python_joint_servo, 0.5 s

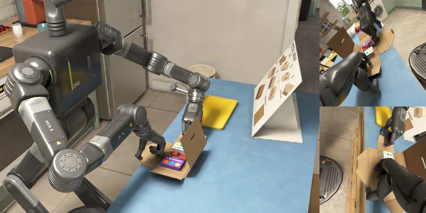R joints 58 31 -80 119 50 -73 26, 334 -17 15, -11 -18 -98, 51 84 -21, 40, tips 15 9 115, 15 84 116, 6 44 74, -10 40 66, -21 39 59. L joints 33 47 -41 98 92 -67 -57, 416 172 5, 1 -14 -99, -11 98 -14, 32, tips 15 -15 111, 15 -79 111, 6 -44 74, -10 -40 66, -21 -39 59. Torso joints 322. Base. Camera 834 -1014 869, -36 79 -50, 92 39 -3
right.servo_j([1.012, 0.546, -1.399, 2.071, 0.881, -1.278, 0.450])
right.gripper.move(0.040)
right.move_thumb(0.015, 0.009, 0.115)
right.move_index(0.015, 0.084, 0.116)
right.move_middle(0.006, 0.044, 0.074)
right.move_ring(-0.010, 0.040, 0.066)
right.move_little(-0.021, 0.039, 0.059)
left.servo_j([0.583, 0.817, -0.711, 1.704, 1.602, -1.172, -0.999])
left.gripper.move(0.032)
left.move_thumb(0.015, -0.015, 0.111)
left.move_index(0.015, -0.079, 0.111)
left.move_middle(0.006, -0.044, 0.074)
left.move_ring(-0.010, -0.040, 0.066)
left.move_little(-0.021, -0.039, 0.059)
torso.move(0.322)
base.move(0.000, 0.000, 0.000)

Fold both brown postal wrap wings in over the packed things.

right.servo_j([1.002, 0.548, -1.404, 2.066, 0.869, -1.267, 0.446])
left.servo_j([0.578, 0.787, -0.707, 1.721, 1.601, -1.146, -0.976])
left.gripper.move(0.027)
left.move_thumb(0.015, -0.015, 0.107)
left.move_index(0.016, -0.078, 0.107)
left.move_middle(0.006, -0.043, 0.074)
left.move_little(-0.021, -0.039, 0.060)
